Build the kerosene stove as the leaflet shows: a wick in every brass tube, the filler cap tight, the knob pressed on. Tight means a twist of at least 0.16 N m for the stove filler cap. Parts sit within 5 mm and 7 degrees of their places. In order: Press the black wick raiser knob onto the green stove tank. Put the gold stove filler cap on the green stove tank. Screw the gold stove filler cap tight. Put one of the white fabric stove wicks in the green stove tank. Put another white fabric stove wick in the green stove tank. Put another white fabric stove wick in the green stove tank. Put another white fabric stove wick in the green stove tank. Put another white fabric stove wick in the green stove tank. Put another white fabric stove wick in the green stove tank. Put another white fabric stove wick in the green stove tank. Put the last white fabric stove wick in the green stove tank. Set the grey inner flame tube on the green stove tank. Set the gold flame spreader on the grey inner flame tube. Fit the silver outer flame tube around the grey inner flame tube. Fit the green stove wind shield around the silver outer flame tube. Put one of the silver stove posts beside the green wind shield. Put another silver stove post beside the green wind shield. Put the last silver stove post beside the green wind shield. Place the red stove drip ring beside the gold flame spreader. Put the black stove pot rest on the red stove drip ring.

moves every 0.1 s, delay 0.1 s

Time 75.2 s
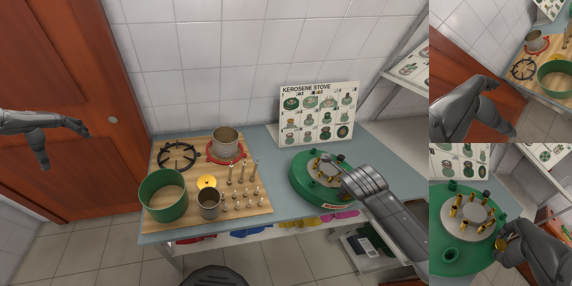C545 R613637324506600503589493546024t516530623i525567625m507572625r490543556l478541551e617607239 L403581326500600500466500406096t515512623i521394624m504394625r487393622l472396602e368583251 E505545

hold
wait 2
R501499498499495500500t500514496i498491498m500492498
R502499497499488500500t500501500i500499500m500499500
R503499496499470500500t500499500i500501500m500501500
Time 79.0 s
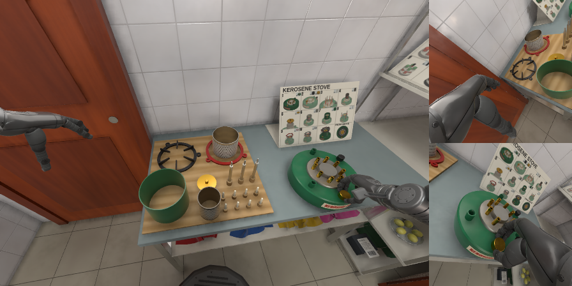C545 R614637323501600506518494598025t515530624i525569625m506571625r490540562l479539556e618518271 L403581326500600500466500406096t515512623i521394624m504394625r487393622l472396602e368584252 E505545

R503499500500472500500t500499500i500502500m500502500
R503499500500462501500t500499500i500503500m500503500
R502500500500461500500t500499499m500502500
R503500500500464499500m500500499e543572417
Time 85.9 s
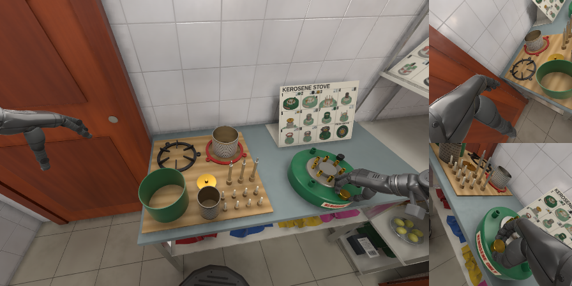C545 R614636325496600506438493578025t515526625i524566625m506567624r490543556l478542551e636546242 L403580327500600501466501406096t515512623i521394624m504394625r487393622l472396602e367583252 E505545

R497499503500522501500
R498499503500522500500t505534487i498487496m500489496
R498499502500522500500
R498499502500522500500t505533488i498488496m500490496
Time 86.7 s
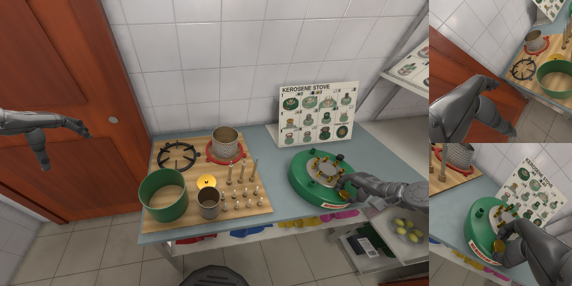C545 R614637325499600508489492599026t516526625i523566625m506567624r490543556l478542551e629527255 L402581327500600501466501406096t515512623i521394624m504394625r487393622l472396602e367584252 E505545

R498499502500522500500
R498499502500522500500e472484539
R498499502500521500500e466485543
R498499502500514500500t508533488i498487496m500488496
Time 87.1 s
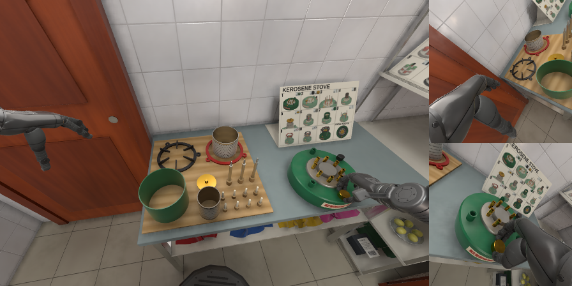C545 R613636325501600508516492598026t515526625i524566625m506568624r490543556l478542551e620519268 L403581327500600501466501406096t515512623i521394624m504394625r487393622l472396602e368583252 E505545

hold
R500500501500499500500
Rt510533487m500487495
hold
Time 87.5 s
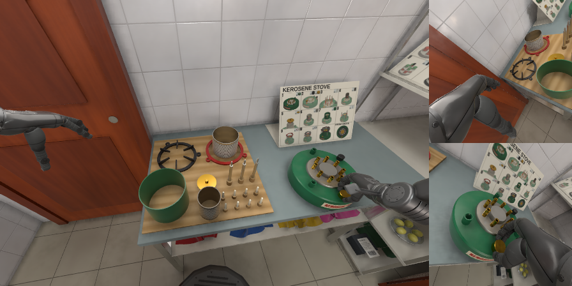C545 R614636324502600508527492596025t514526625i524565625m506569624r490543556l478542551e614517275 L403581326500600501466500406096t515512623i521394624m504394625r487393622l472396602e368583252 E505545

hold
hold
R500499501500505500500t510533487i497486495e490498511
R500500501500509500500e476494525
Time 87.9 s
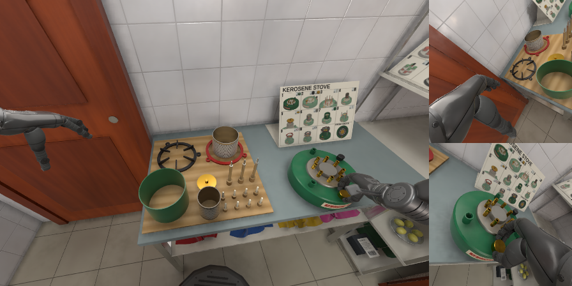C545 R614636325502600508526492596025t515527625i524566625m506569624r490543556l478542551e615517275 L403581327500600501466501406096t515512623i521394624m504394625r487393622l472396602e368583252 E505545

R501500500500511501500e470494531
R501500500500508501500
Rt509534486i498484494m500486494
R501500500t509535486
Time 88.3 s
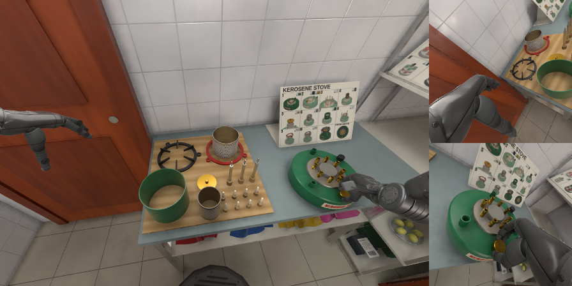C545 R614637324502600508536492593025t516527625i523566625m506569624r490543556l478542551e607515283 L403581326500600500466500406096t515512623i521394624m504394625r487393622l472396602e368583252 E505545

Rm499485494
Rt509536485
hold
hold
R502500500501502501500
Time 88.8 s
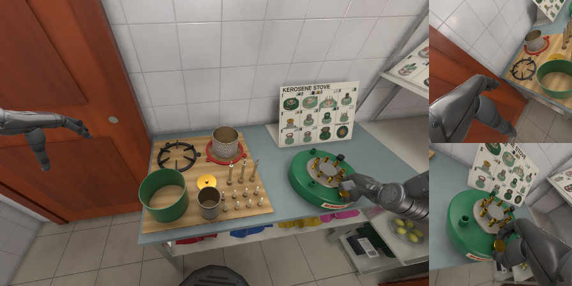C545 R614637324502600507536492593025t517527625i524566625m505568624r490543556l478542551e606515284 L403581326500600501466500406096t515512623i521394624m504394625r487393622l472396602e368584252 E505545

hold
hold
Ri497482494
hold
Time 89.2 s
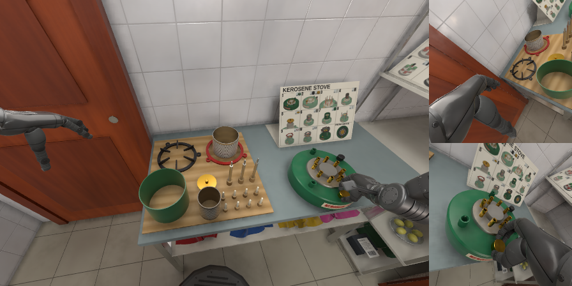C545 R614637324502600508537492593025t518527625i524566625m505568624r490543556l478542551e607515283 L403581326500600501466501406096t515512623i521394624m504394625r487393622l472396602e368584252 E505545

hold
Rt504519494i498491497m501492497
Rt499500500i500499500m500499500
Rt500499500i500501500m500501500
Rt500499500i500502500m499502500
Rt501499500i500502500m500502500
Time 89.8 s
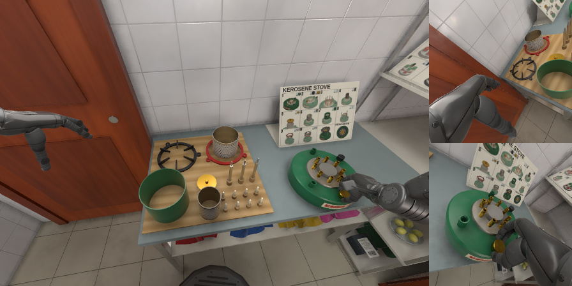C545 R614637324502600508538492592029t517524625i524568625m505569624r490543556l478542551e607515283 L403581326500600500466500406096t515512623i521394624m504394625r487393622l472396602e368584252 E505545

Rt501499500i500502500m500503500
Rt499493499i500506500m501506500r500499502l500498502
Rt498494499m501505501r500498506l500499503
Rt498496500m501502501l501498505
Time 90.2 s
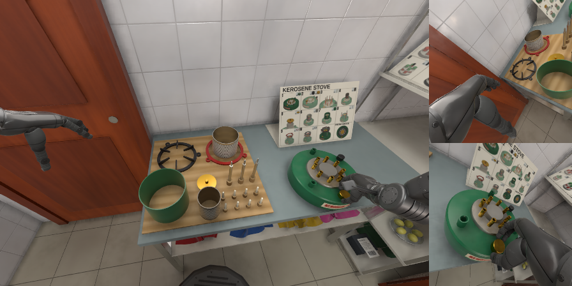C545 R614637324502600508538492592035t518522625i524571625m505573624r490542557l478542551e607515283 L403581326500600500466500406096t515512623i521394624m504394625r487393622l472396602e368584252 E505545

Rl500499504
R501497500t499501500r500500502
R501491499r500500502l500500502
R501487499r500500502
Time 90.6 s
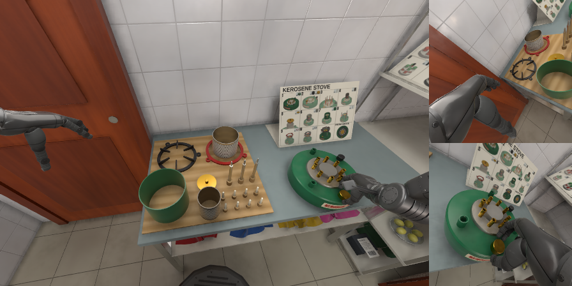C545 R614636324502600508538492592041t516518624i524575625m506575625r490541563l478540557e607515283 L403581326500600500466500406096t515512623i521394624m504394625r487393622l472396602e368584252 E505545

R500485499r500500502l501500502
R500488500r500500502
hold
R501498500l500499501
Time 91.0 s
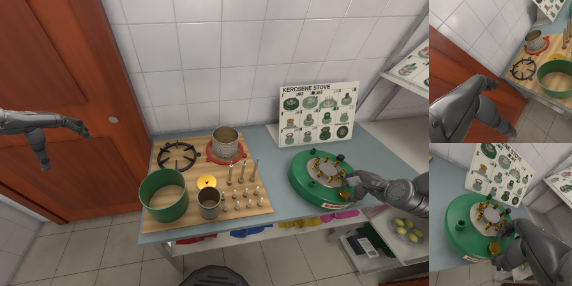C545 R614632324502600508538492592041t515519624i524575625m506575625r490541565l479540559e606511281 L403581326500600500466500406096t515512623i521394624m504394625r487393622l472396602e368584252 E505545

hold
hold
hold
R500498499500500501500
R499497498500500503500
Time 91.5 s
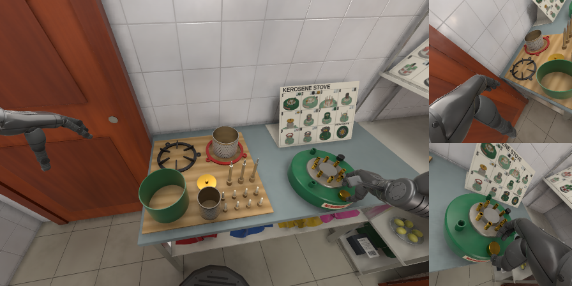C545 R614631324502600508538492592041t515519624i524575625m506575625r490541566l479539560e606511280 L403581326500600500466500406096t515512623i521394624m504394625r487393622l472396602e368584252 E505545

R498495497500499505500
R497494495500499508500
R495492493500499510500
R493491492499498512500
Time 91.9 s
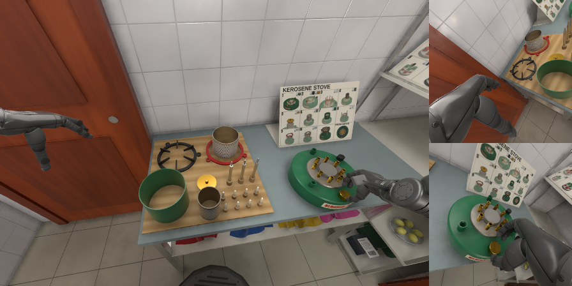C545 R614630323497600508538493592041t515519624i524575625m506575625r490541566l479539560e609510275 L403581326500600500466500406096t515512623i521394624m504394625r487393622l472396602e368584252 E505545

R490491490499497513500e520499465
R488490489499496514500
R484491487498495515500
R481491486498493516500
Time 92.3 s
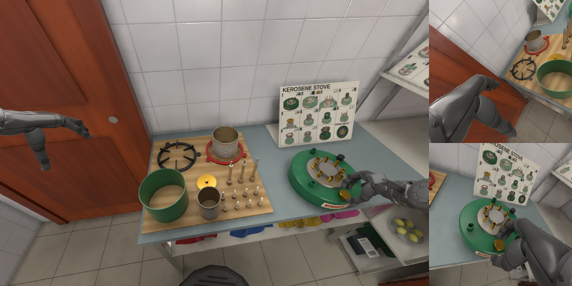C545 R609626320479598507535501594041t515519624i524575625m506575625r490541566l479539560e617509262 L403581326500600500466500406096t515512623i521394624m504394625r487393622l472396602e368583252 E505545

R478492485497492515500
R475493485497490515500
R472495486497488513500e523533456
R471497487497487511500e522543460
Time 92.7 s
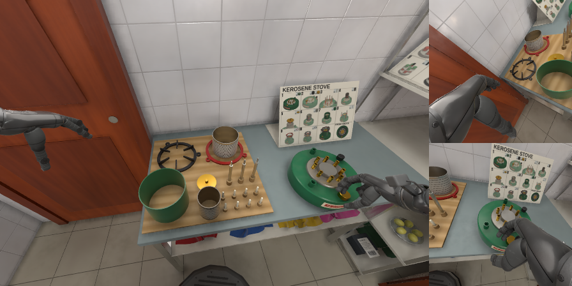C545 R602623315463593502526509596041t515519624i524575625m506575625r490541566l479539560e626516245 L403581327500600501466501406096t515512623i521394624m504394625r487393622l472396602e368583252 E505545

R471499490497486508500e520549465
R471501494497485506500e518555472
R471502498498484502500e514559482
R472502503498484499500e510561493
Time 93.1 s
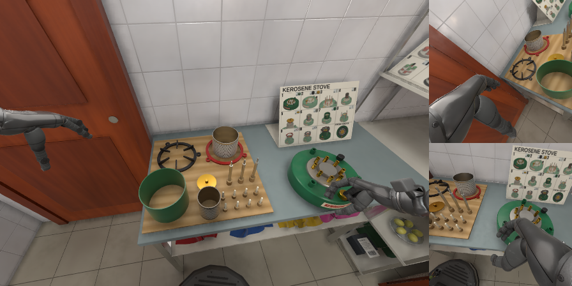C545 R589622309451586489505515599041t515519624i524575625m506575625r490541566l479539560e634533231 L403581327500600501466501406096t515512623i521394624m504394625r487393622l472396602e368583252 E505545

R474501509499485495500e507559503
R476499515501487492500e504556512
R479497520502489490500e499551521
R480493525504491488500
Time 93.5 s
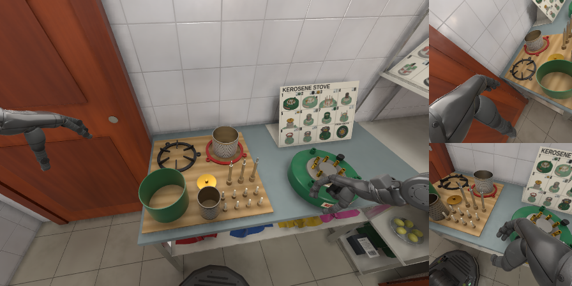C545 R579623311458588479487517598041t515519624i524575625m506575625r490541566l479539560e637555231 L403581327500600501466501406096t515512623i521394624m504394625r487393622l472396602e368583252 E505545

R483489529505494487500
R485485531506496486500e491534536
R487482531507498486500e490526537
R488479530508499486500e489519537
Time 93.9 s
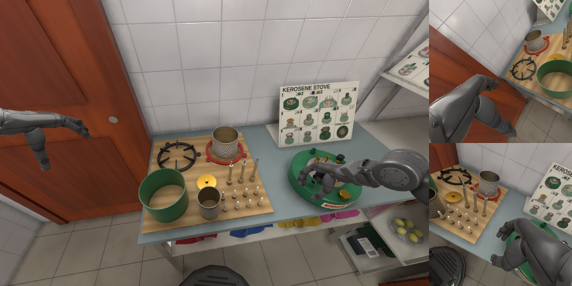C545 R573620321475595481480514597041t515519624i524575625m506575625r490541566l479539560e635572242 L403581327500600501466501406096t515512623i521394624m504394625r487393622l472396602e368583252 E505545

R489477528508501488500e488516536
R490476526508502489500e489510533
R492477523508502491500
R493479518507502492500
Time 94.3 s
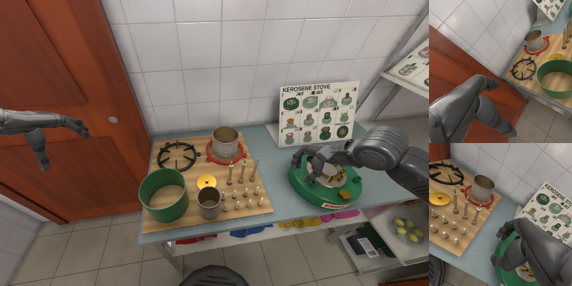C545 R570613331489599490482508598041t515519624i524575625m506575625r490541566l479539560e631578255 L403581326500600501466500406096t515512623i521394624m504394625r487393622l472396602e368583252 E505545

R495483513505502494500
R496488509504502496500
R498493505
R500497502
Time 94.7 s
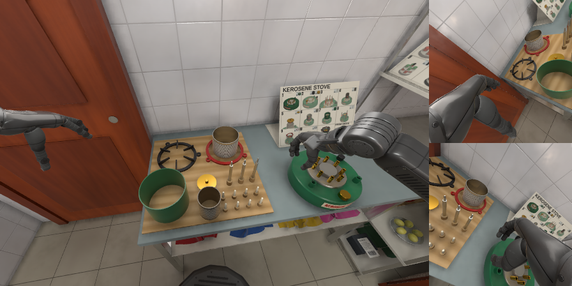C545 R568606338499600498485502599041t515519624i524575625m506575625r490541566l479539560e627579263 L403581326500600500466500406096t515512623i521394624m504394625r487393622l472396602e368583252 E505545

hold
R501499500
hold
hold
R500494500
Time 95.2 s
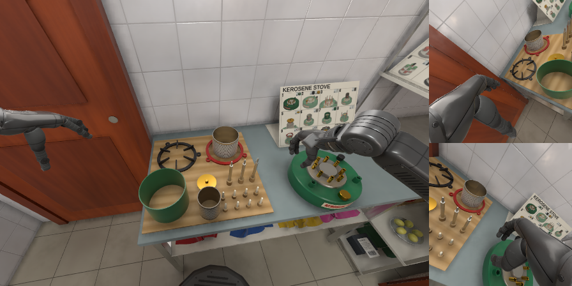C545 R567604339500600500486500599041t515519624i524575625m506575625r490541566l479539560e627579264 L403581326500600500466500406096t515512623i521394624m504394625r487393622l472396602e368583252 E505545

R499484499
R494481499500501500500t500506500i500494500m500494500
R487486498501502501500t500511500i500489500m500489500
R476500496500504501500t500511500i500489500m500488500
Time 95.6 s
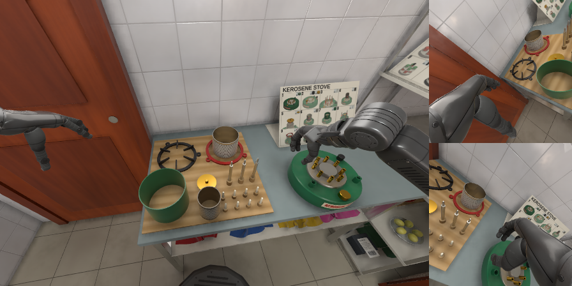C545 R566599339500600500487500599035t515522624i524572625m506572625r490541566l479539560e627578266 L403581326500600501466500406096t515512623i521394624m504394625r487393622l472396602e368583252 E505545

R467512494500506502500t500505499i499498499m500498499
R456523491500507503500t501518494i498491497m500492496r500500498l500501498
R448530490500509504500t499502500i500497500m500498500r500500501l501500500
R442533487500510504500t501508498i500496500m500495499r500500499l500500499
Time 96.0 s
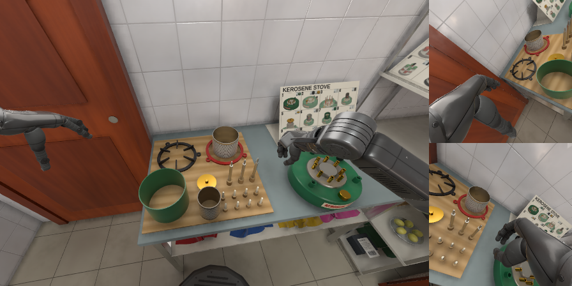C545 R555603337497600500493500600015t516533623i523564624m506564624r490541565l479539559e621582273 L403581326500600500466500406096t515512623i521394624m504394625r487393622l472396602e368583252 E505545

R440534483500510504500t502519492i499490497m500489496r500500498l500500498
R442534479501510504500t500498501i500501501m500500501r500500501l500500501
R444534474501510504500t500506498i500496499m500497499r500500499l501500500
R448532472500509504500t499486505i501505502m500507503r500500502l500500502e454533511
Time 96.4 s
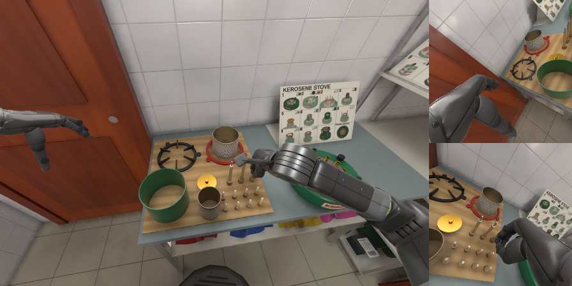C545 R530618330492600501508499600000t516543621i523558624m506557623r490540565l479539559e606596282 L403581326500600500466500406096t515512623i521394624m504394625r487393622l472396602e368583252 E505545

R452530471500509503500m500505502e455529508
R461529475500507503500l500500501
R471530481500505502500
R483530488500503501500
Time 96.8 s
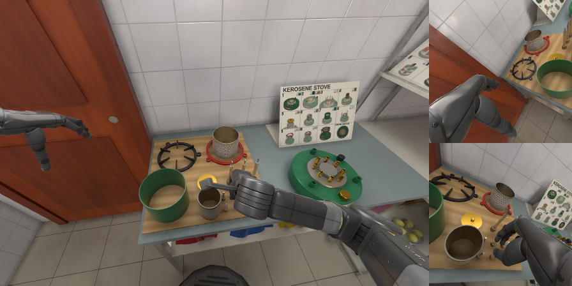C545 R513629320487599503519500598014t515533624i524561625m506562625r490540566l479539560e590608285 L403581326500600500466500406096t515512623i521394624m504394625r487393622l472396602e368583252 E505545

R493527494
R499519498
R501509500500500501500
hold
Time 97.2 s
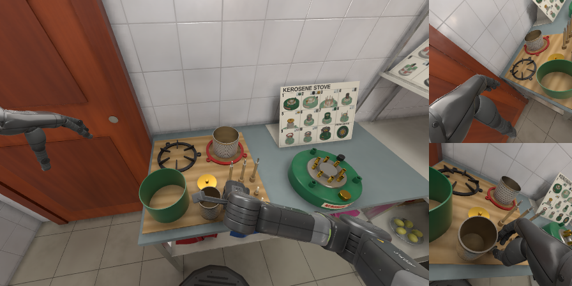C545 R509639318487599503521500598014t515532624i524561625m506562625r490540566l479539560e586613282 L403581326500600500466500406096t515512623i521394624m504394625r487393622l472396602e368583252 E505545

hold
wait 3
R502499500
R503499500
hold
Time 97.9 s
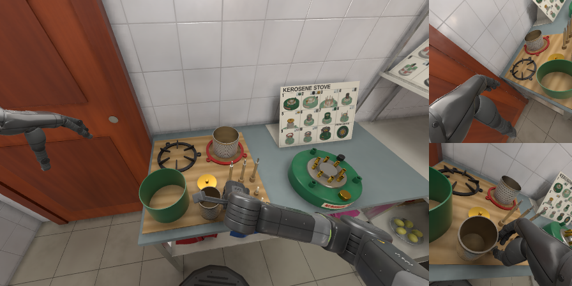C545 R509639318487599503521500598014t515532624i524561625m506562625r490540566l479539560e586613281 L403581326500600500466500406096t515512623i521394624m504394625r487393622l472396602e368583252 E505545

hold
hold
R500505500
R500510500
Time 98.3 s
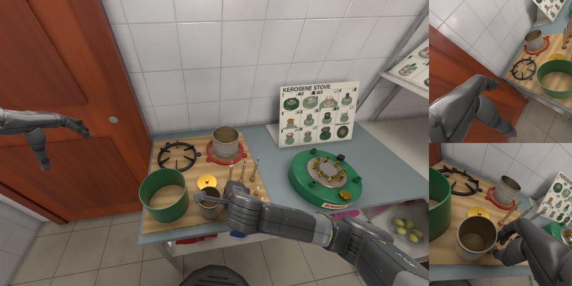C545 R510639318487599503521500598014t515532624i524561625m506562625r490540566l479539560e587613281 L403581326500600500466500406096t515512623i521394624m504394625r487393622l472396602e368583252 E505545

R500513500
R501511500
R501507500
R501503500t500503500i500497500m500498500
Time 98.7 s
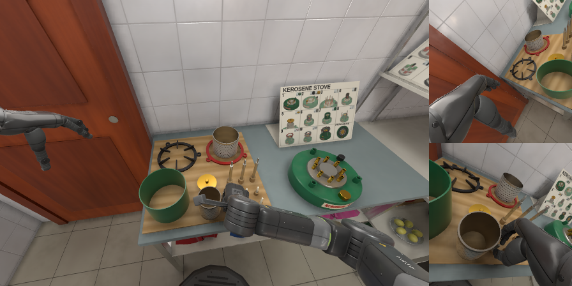C545 R510643318487599503521500598014t515532624i524561625m506562625r490540566l479539560e587614279 L403581326500600500466500406096t515512623i521394624m504394625r487393622l472396602e368583252 E505545

Rt500505500i500495500m500495500
Ri500495500
Rt500504500i500495500m500495500
Rt500504500i500495500m500495500
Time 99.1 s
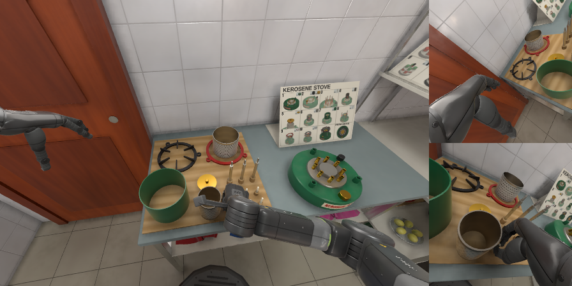C545 R510644318487599503521500598005t515537624i524557626m506557625r490540566l479539560e587614279 L403581326500600501466501406096t515512623i521394624m504394625r487393622l472396602e368583252 E505545

Rt500504500i500494500m500495500
R501498500m500495500
R501488500t500504499i499498499m500499499r500500499l500500499e498495508
R502475500t500506497i499498498m500498498r500500497l500500497
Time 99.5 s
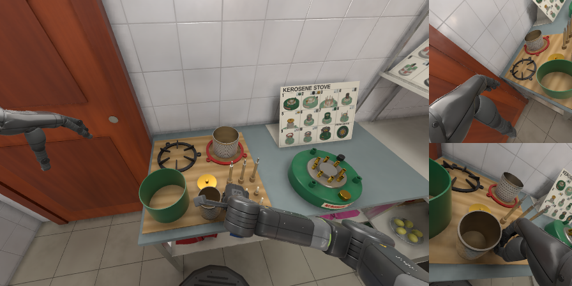C545 R510643318487599503521500598000t516538625i524551626m506553626r490540566l479539560e587614279 L403581326500600501466501406096t515512623i521394624m504394625r487393622l472396602e368583252 E505545

R507465503l501500497
R516462506t500508498i499495499m500495499r500500497
R531468513499502499500r500500497l501501498
R544476519499504499500l500500498e532480498
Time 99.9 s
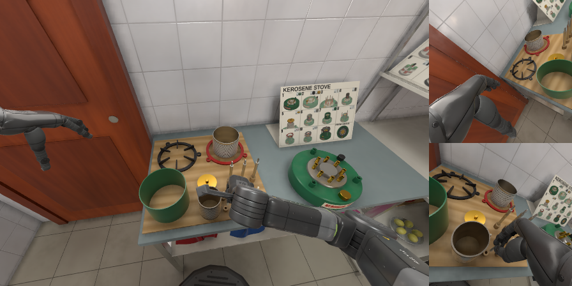C545 R512633319486599503521500598000t516540624i524552625m506553625r490540563l479539557e588611283 L403581326500600500466500406096t515512623i521394624m504394625r487393622l472396602e368583252 E505545

R557484524499505499500r500500497l500500498e544476489
R566486527500505499500e550473482
R569487528500505499500r499501498l500501498e549473477
R570487529500505499500e544472475
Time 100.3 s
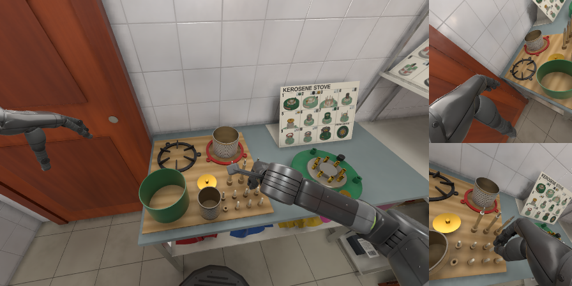C545 R534625328488599503527500596000t516540625i524551626m507553626r491540559l479539554e603602280 L403581326500600500466500406096t515512623i521394624m504394625r487393622l472396602e368583252 E505545

R569486530500505499500e539471475
R570487530499505498500e534471476
R570487529499505499500
R569487529500505499500
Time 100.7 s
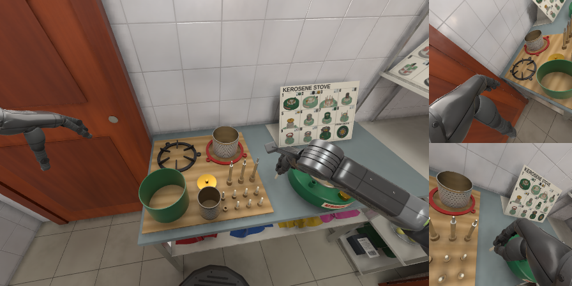C545 R560620340490599503533501594000t516541625i524551626m507553626r490541559l478540553e618592270 L403581326500600501466501406096t515512623i521394624m504394625r487393622l472396602e368583252 E505545

R570487529500505499500
R569487529500505498500
R569487529500505498500
R567487528500505499500
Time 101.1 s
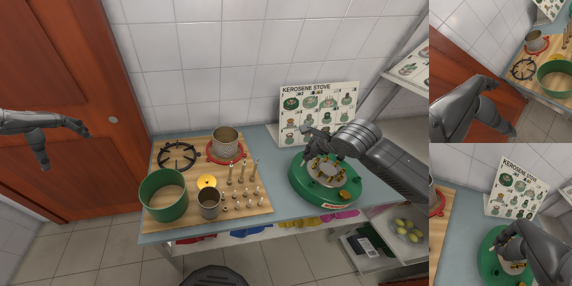C545 R583616349491600502538501592000t516541624i524551626m507553626r490541559l478540553e625583264 L403581326500600501466501406096t515512623i521394624m504394625r487393622l472396602e368584252 E505545

R563488527500504499500
R557490524500504499500
R544497518501503499500e501493504
R531506512501503499500
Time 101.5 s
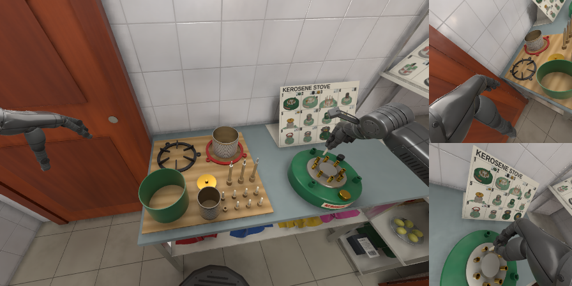C545 R607611360493600502543501590000t516541624i524551626m507553626r490541559l478540553e627579264 L403581326500600501466500406096t515512623i521394624m504394625r487393622l472396602e368583252 E505545

R517516507
R508520503
R502515500
R500506500
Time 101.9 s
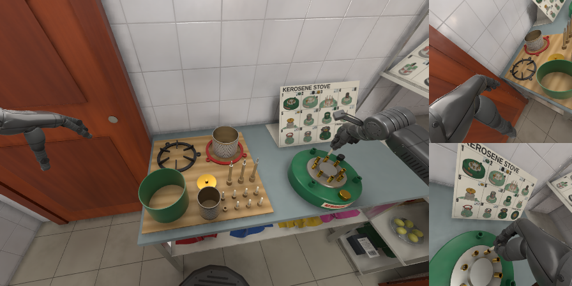C545 R615616363493600503545500589000t516541624i524551626m507553626r490541559l478540553e627579264 L403581326500600500466500406096t515512623i521394624m504394625r487393622l472396602e368583252 E505545

hold
hold
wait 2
R499500499
hold
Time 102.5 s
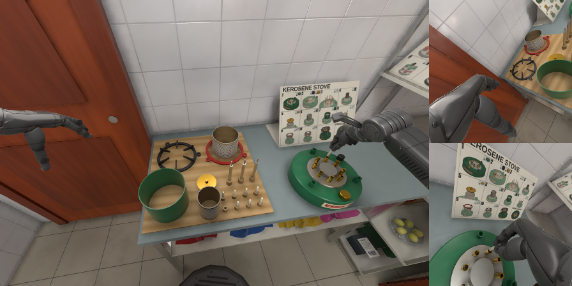C545 R615618363494600503545500589000t516541624i524551626m507553626r490541559l478540553e627580264 L403581326500600500466500406096t515512623i521394624m504394625r487393622l472396602e368583252 E505545

hold
R500499500
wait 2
R500500499501500498500
R499501497503500495500
R498501496504500493500
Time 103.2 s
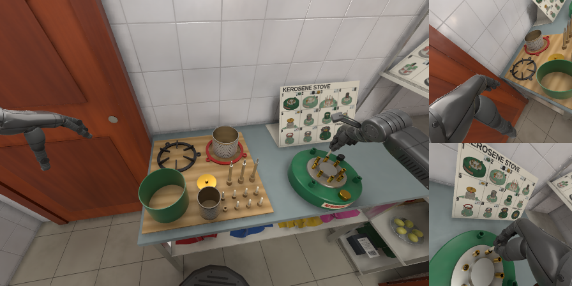C545 R615618363494600504545499589000t516541624i524551626m507553626r490541559l478540553e627580263 L403581326500600500466500406096t515512623i521394624m504394625r487393622l472396602e368583252 E505545

R499501496505500493500
R499502497504500494500
R500504498
R499505499
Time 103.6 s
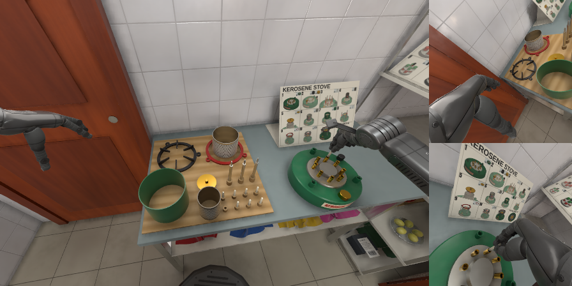C545 R615618362502600509545491589000t516541624i524551626m507553626r490541559l478540553e628581261 L403581326500600500466500406096t515512623i521394624m504394625r487393622l472396602e368583252 E505545

R500506500
R500507500
R501506500
R500506499
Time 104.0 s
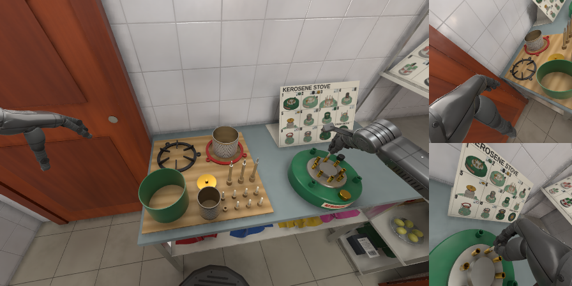C545 R615620362504599510545489589000t516541624i524551626m507553626r490541559l478540553e627582261 L403581326500600500466500406096t515512623i521394624m504394625r487393622l472396602e368583252 E505545

R500505499
R500506500
R500505500
R500506500
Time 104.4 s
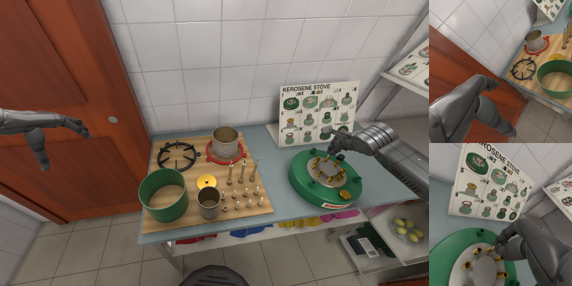C545 R615623362504599510545490589000t516541624i524551626m507553626r490541559l478540553e627582260 L403581326500600500466500406096t515512623i521394624m504394625r487393622l472396602e368583252 E505545

R501506500
R501507500
R500505499
hold
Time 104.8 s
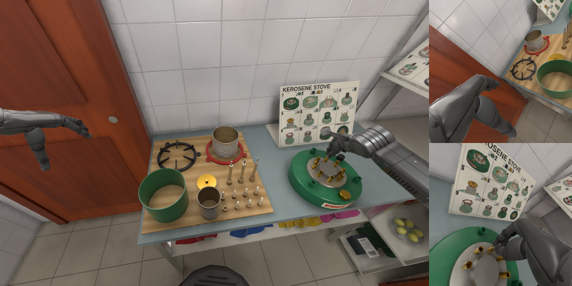C545 R615626362504599510545490589000t516541624i524551626m507553626r490541559l478540553e627583260 L403581326500600500466500406096t515512623i521394624m504394625r487393622l472396602e368583252 E505545

hold
hold
Rt500505498i499498499m499497498r500501500
Rt500499499i500505500m500502498r500500502l500500502
